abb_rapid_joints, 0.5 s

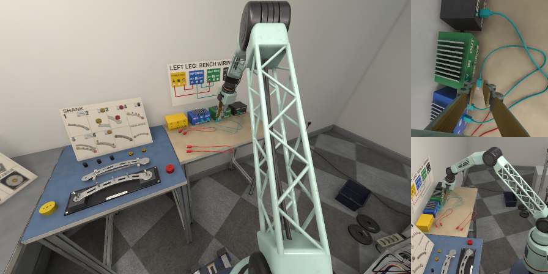R joints 25 46 79 15 41 -127, 955 -369 61, 30 4 -95, -95 -3 -30, 23. Torso joints 19. Base. Camera 59 173 614, 73 -34 -59, -42 -91 0
MoveAbsJ [25.0,45.8,79.4,14.9,40.6,-127.0], vmax, fine, tool0;
g_MoveTo 22.9;
Set_torso [18.8];
Set_base [0.0,0.0,0.0];

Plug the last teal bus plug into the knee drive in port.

MoveAbsJ [24.6,48.0,79.1,15.1,38.7,-126.7], vmax, fine, tool0;
Set_base [0.1,0.0,0.0];
